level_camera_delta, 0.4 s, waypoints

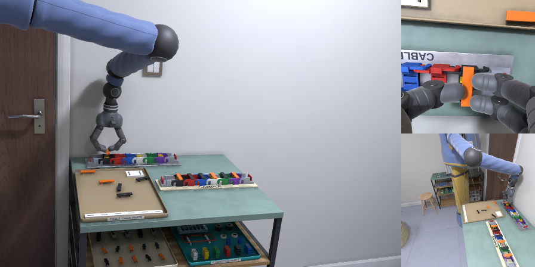R -341 651 1786, -5 100 -2, -95 -5 -31, 7, tips 0 -16 159, 15 13 160, -15 13 160. Base. Camera 717, 3 29 96, 100 -10 0

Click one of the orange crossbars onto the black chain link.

R498507511501500500493t500504498i500498499m500496498 B500500500
